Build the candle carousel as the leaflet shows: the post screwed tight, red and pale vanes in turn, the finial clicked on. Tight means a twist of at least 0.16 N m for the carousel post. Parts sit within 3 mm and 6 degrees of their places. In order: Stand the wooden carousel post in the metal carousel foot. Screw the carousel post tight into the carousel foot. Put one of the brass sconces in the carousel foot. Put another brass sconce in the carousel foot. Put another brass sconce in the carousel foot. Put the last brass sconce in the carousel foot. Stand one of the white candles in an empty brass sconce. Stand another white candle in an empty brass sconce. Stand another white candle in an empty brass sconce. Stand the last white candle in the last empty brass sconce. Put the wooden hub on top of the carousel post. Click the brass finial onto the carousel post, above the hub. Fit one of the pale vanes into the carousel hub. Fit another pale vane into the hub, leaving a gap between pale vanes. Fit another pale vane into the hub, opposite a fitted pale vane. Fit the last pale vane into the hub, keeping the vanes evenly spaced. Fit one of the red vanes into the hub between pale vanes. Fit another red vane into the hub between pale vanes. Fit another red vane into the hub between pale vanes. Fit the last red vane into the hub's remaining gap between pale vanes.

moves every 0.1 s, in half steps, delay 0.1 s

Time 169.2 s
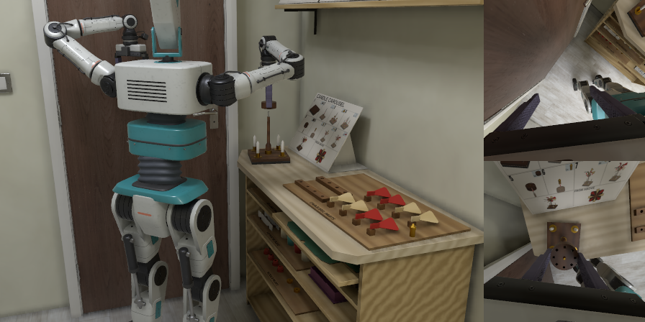C517 R530600789500600500500500400065e548550719 L383576787500600501589500454128e318520752

R501502502
hold
R500500500
hold
R502502499
R502504499499500498500
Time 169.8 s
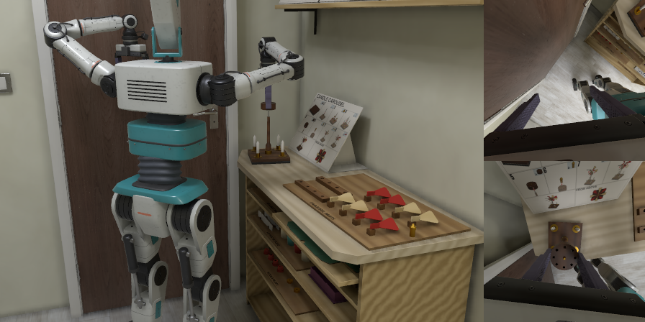C517 R530600789500600500500500400065e548550719 L383576787500600501589500454128e318520752

R502506499
R500506500
R500506500
R500506500
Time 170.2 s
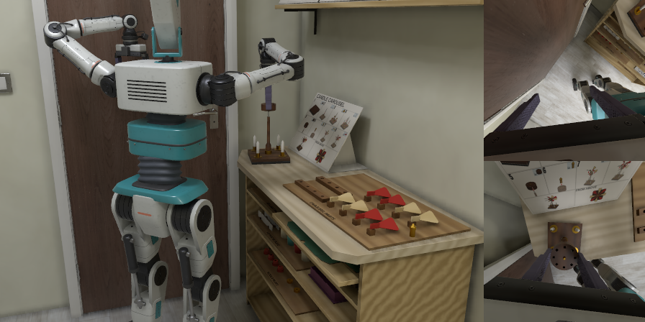C517 R530602789501600500500500400065e548550719 L383576787500600501589500454128e318520752

R500510500
R500514500
R500516500
R500518500
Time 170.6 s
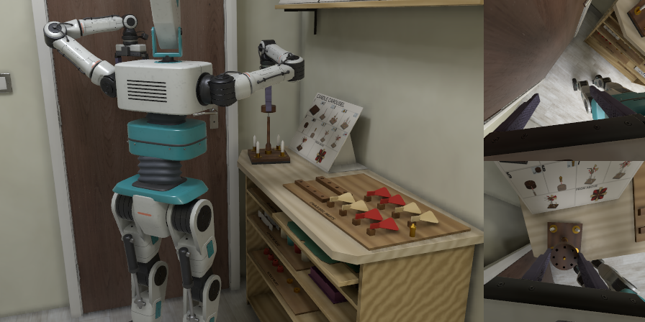C517 R530604789501600500500500400065e549552719 L383576787500600501589500454128e318520752

R500522500
R500522500
R500514500
hold
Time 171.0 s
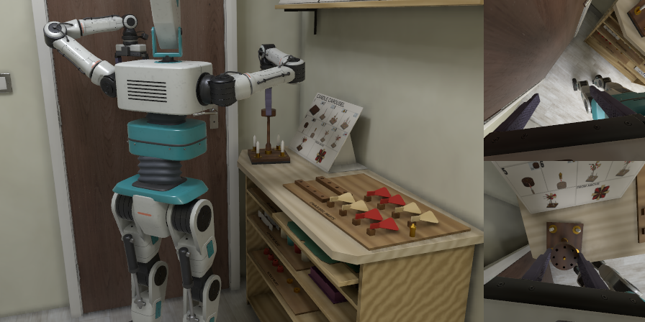C517 R530608789501600500500500400065e549554719 L383576787500600501589500454128e318520752

hold
R500502500499500498519
hold
hold
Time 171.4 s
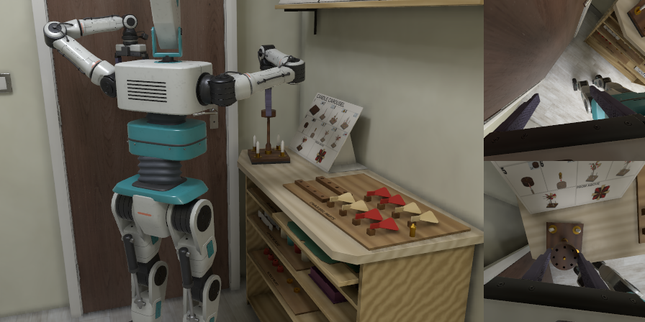C517 R530609789502600500500500400065e549554719 L383576787500600501589500454128e318520752

hold
hold
hold
hold
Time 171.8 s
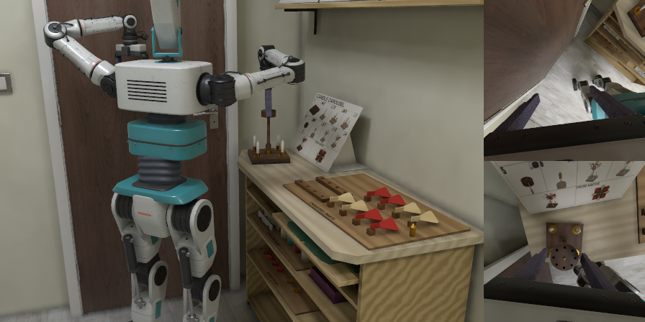C517 R530609789502600499500499400084e549554719 L383576787500600501589500454128e318520752

hold
R502484499
R502468499
R500454500
R500444496500500500460
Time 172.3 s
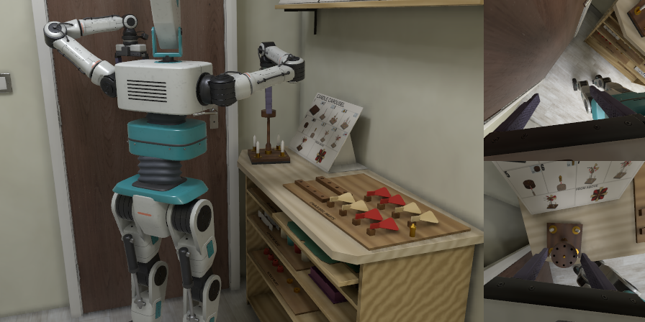C517 R530603789502600500500500400084e548551719 L383576787500600501589500454128e318520752

R509444475500500500460e505466479
R523450449500500500460e519460451
R542466417498500501460e537476420
R555488390499500503474
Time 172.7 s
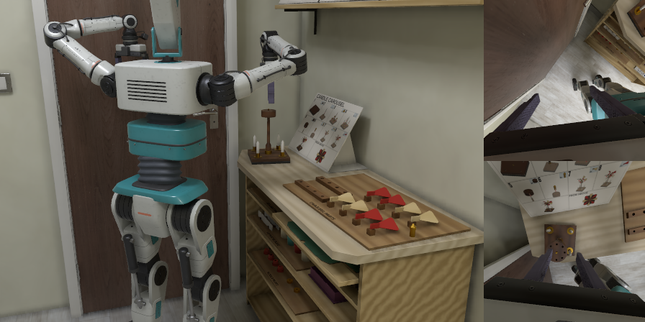C517 R534593781502600500500500400050e550545714 L383576787500600501589500454128e318520752

R558522379
R554546381
R554558383
R556562384
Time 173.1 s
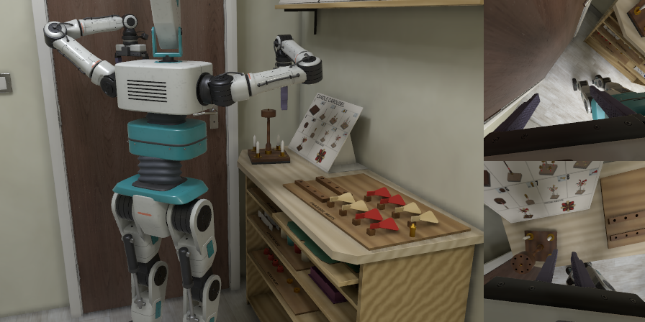C517 R546598756501600501500501400034e560549689 L383576787500600501589500454128e318520752

R561560380
R564554378498500501500
R561544377
R558538374498500501500
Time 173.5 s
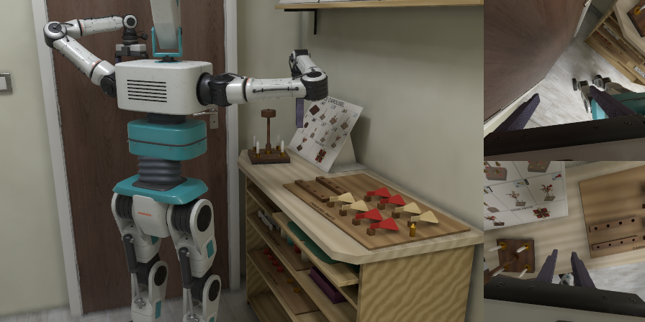C517 R560611729500600500500500400034e561559660 L383576787500600501589500454128e318520752

R560532373
R563526376
R561520377e445524418
R559516381498500501500e447524431
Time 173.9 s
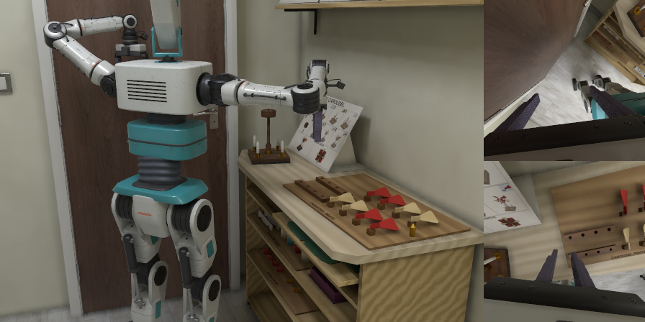C517 R574617702500600500500500400034e551566635 L383576787500600501589500454128e318520752

R553518395
R543520414
R528520442
R516516467
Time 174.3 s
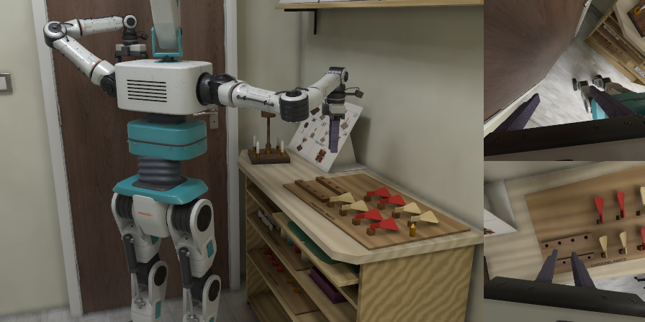C517 R584622680499600500500500400034e541569622 L383576787500600501589500454128e318520752

R508510485
hold
hold
hold
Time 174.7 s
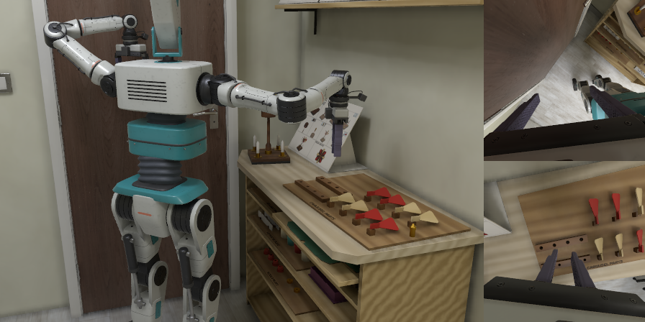C517 R586623677499600500500500400034e539569620 L383576787500600501589500454128e318520752

B498500497
B492500487
B484500473
R499496494 L500496496 B476501459
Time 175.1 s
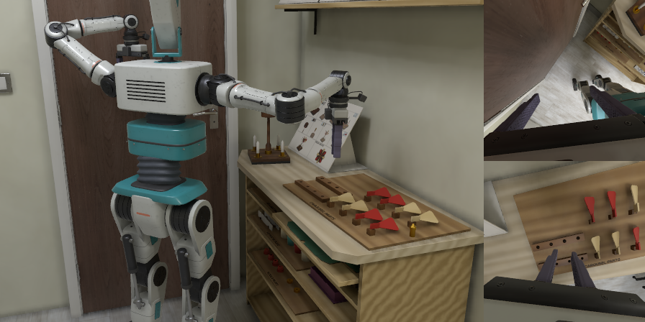C517 R583623668499600499496499400034e534569613 L386576786500600500587500450128e319520753

L501496497 B470502448
B465502439
B461502432
R499500498 B459502429
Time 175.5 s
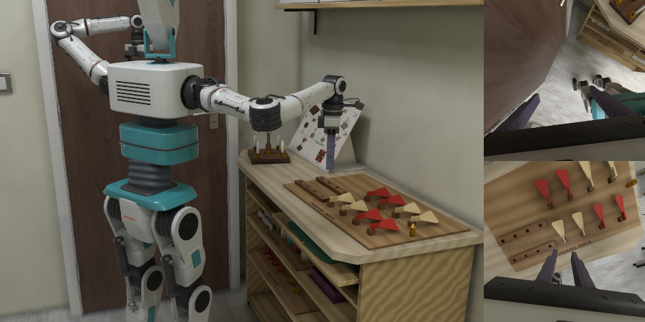C517 R568623627499600500478500402034e510569581 L396576779500600500576500435128e324519759

B459503428
R498500501500502500500 L500500500 B460503430
B463502436
B468502444
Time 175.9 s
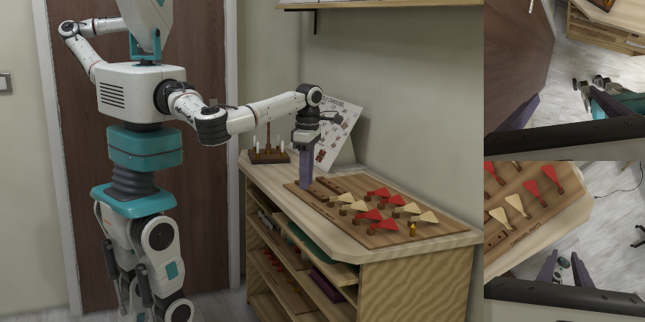C517 R545623587499600500459500409034e483569557 L404576770500600501562501422128e329519763

B474502454
B481501466
R502498504 L499500503 B489500480
R504500503 L501500502 B498500491
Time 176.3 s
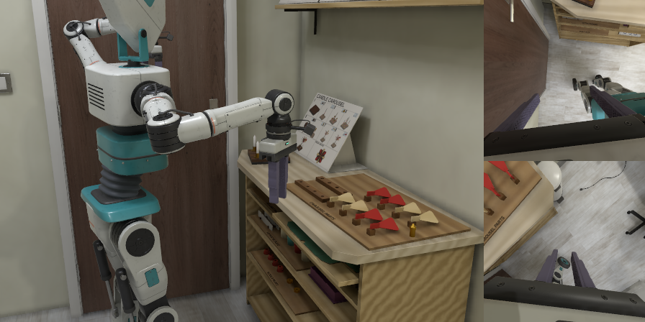C517 R524623563500600501447500415034e454569539 L409576762500600501552501414128e335519766

R505504504498498501500 L501504502 B511500488
B526499473
R503500501 L506500503 B539498455
B549497443
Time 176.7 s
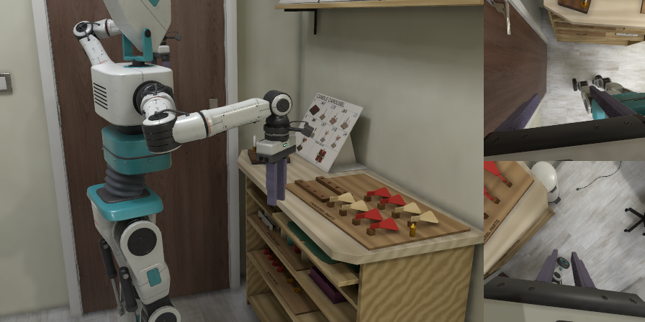C517 R525623559499600500441499419034e454569539 L425576766501600501545500411128e352520776

R501500497 B555497437
L502500499 B555497437
B550497442
B541498453
